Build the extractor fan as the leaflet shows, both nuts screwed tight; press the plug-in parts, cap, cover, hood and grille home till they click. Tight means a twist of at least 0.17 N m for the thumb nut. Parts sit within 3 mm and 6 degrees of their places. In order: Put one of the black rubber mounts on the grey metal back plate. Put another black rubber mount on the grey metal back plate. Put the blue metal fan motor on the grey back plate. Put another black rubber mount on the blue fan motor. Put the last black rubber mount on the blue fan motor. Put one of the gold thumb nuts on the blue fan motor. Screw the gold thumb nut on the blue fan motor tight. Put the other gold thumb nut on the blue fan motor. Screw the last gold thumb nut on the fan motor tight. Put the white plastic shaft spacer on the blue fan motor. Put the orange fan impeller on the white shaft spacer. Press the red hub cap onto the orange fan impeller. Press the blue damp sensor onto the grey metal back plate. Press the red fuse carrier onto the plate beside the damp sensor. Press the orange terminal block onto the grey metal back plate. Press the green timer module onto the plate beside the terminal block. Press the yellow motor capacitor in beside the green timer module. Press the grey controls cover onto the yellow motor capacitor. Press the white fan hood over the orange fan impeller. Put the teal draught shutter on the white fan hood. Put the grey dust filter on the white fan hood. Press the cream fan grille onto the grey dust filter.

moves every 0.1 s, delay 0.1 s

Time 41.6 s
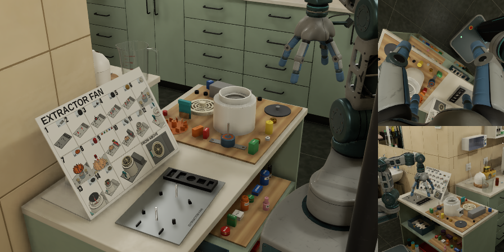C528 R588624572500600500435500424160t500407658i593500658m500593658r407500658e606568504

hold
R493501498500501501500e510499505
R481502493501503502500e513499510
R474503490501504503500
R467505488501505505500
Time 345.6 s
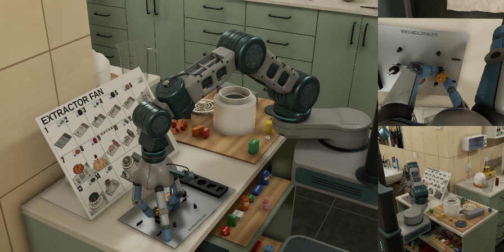C528 R478686488500600500403500475020t500480657i625500637m500518659r371500634e532595528

R500500500500520500500
R500500500500525500500
R500499500500526500500
R500499500500526500500
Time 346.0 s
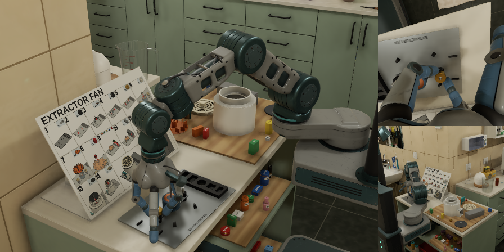C528 R478686488501600500400501505020t500480658i625500637m500518659r371500634e532595527

R500500500500526500500e500501501
R500500500500526500500
R500499501500525500500
R500500500501525500500
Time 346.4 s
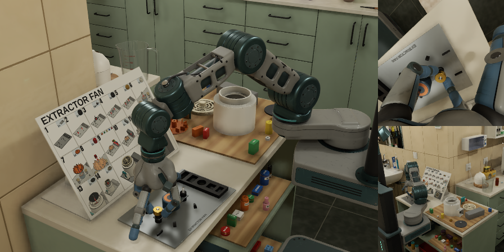C528 R478686488501600500409501542020t500479658i625500637m500518659r371500634e532595527

R500500500500526500500
R500500501500526500500
R500500501500526500500
R500500500500526500500
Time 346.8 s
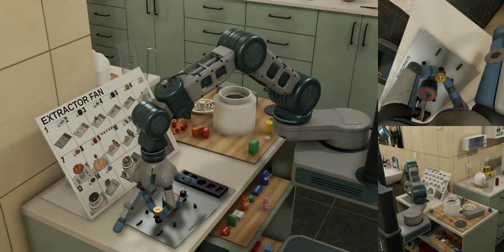C528 R478686488501600500432500573020t500480657i625500637m500518659r371500634e532594527

R501499500500525500500
R501499500500525500500
R501499500500526500500
R501499501501526500500
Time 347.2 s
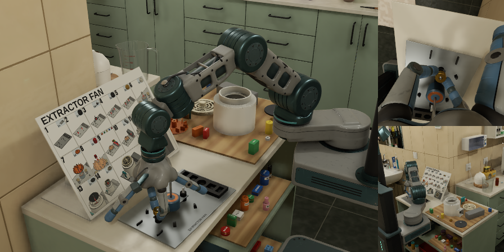C528 R478686488501600500465500594020t500480657i625500637m500518659r371500634e532593526

R501500501501524500500
R501500501500515500500
hold
hold
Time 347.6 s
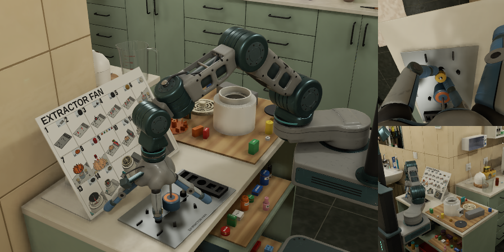C528 R478686488501600500493500600020t500480658i625500637m500518659r371500634e533592525

R500499500
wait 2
Rt500501500m500492497
R501500500500497500500t500501500m500497499
R500500500500484500500t500499500m500501500
R500500500500469500500t500497500m500503500
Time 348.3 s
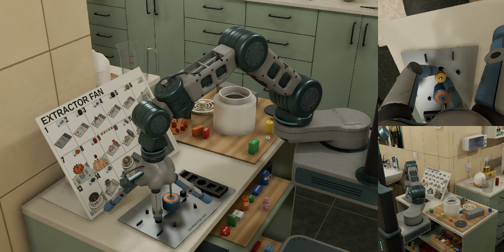C528 R478686488501600500491500600021t500479658i625500637m500519659r371500634e533592525

R500500500500462500500t500495499m500505499
R500499500499461500500t500493499i499500501m500509498r502500502
R500499500499461500500t500498500m500506499r503500503
R500500500500462500500m500503499r503500503
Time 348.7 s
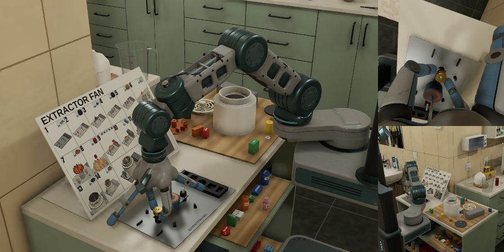C528 R478686488501600501443500582031t500474657i625500637m500524658r372500634e532593526

R501500499500462500500r502500502
R500500500500461500500m500499500r502500502
R500500501500461500500e498505505
R500500500500461499500
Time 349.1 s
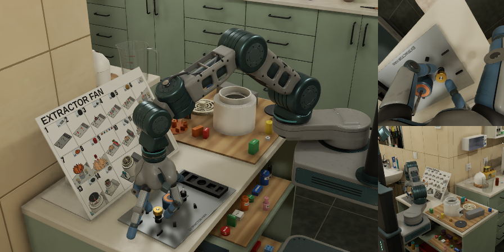C528 R478686488500600501407500537034t500474658i625500637m500527657r375500637e532594527

R500500500499461499500
R500500499499464500500
R500499500500478500500
hold
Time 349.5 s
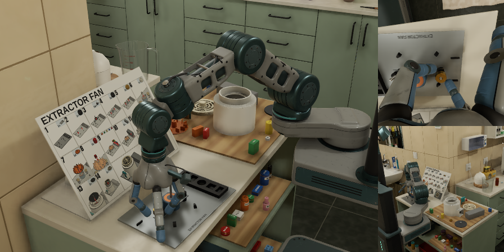C528 R478686488501600500402501481033t500474658i625500637m500526658r376500638e532595529

hold
hold
R500500500t500508500i501500499m500494501r497500497
Rm500493500
